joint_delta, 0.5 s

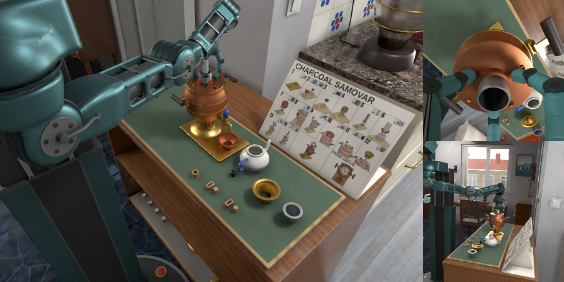R joints -110 76 31 42 -104 98, -190 538 247, 0 0 -100, 92 39 0, 59, tips 0 -38 152, 33 19 152, -32 19 152. Torso joints 633. Base. Camera 526 -23 778, -57 47 -67, 63 77 0

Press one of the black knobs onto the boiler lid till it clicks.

R500539491506478521502t500499500i501500500m500500500 B500500500
